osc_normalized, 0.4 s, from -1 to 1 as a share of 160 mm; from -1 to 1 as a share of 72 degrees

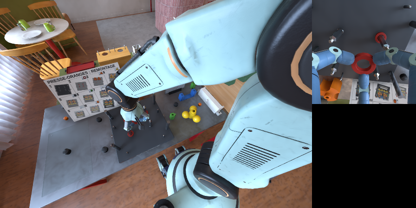R 272 198 993, 0 1 -100, 34 94 0, 33, tips 0 -25 132, 21 12 132, -21 12 132. Base. Camera 38 183 1489, 49 -21 -85, -38 -92 0

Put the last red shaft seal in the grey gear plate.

[0.041, -0.327, -0.149, -0.001, 0.002, -0.045, 0.75, 0.000, 0.000, 0.000, 0.000, 0.000, 0.000, 0.000, 0.000, 0.000, 0.000, 0.000, 0.000]
